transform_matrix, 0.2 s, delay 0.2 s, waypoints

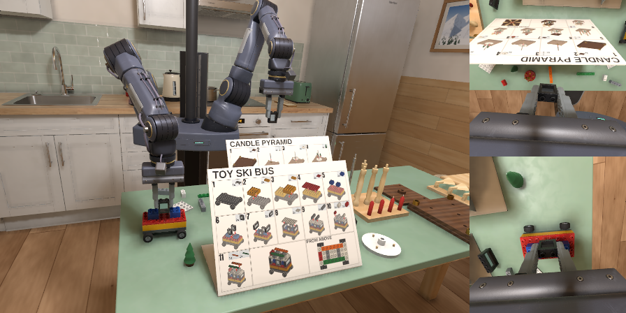R 588 -2 882, 0 0 -100, 24 -97 0, 31. L 309 338 1104, 0 0 -100, 23 -97 0, 31. Base. Camera 1308 158 1298, -94 5 -34, 3 100 6
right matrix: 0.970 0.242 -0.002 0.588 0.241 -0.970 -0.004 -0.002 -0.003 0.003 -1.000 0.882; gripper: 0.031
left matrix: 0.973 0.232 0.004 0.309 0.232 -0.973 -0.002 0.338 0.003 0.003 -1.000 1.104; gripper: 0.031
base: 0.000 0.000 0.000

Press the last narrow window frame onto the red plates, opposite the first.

right matrix: 0.970 0.242 0.004 0.584 0.242 -0.970 -0.001 -0.001 0.004 0.002 -1.000 0.872; gripper: 0.001
left matrix: 0.973 0.232 0.004 0.310 0.232 -0.973 -0.001 0.338 0.003 0.002 -1.000 1.104; gripper: 0.000
base: 0.000 0.000 -0.001
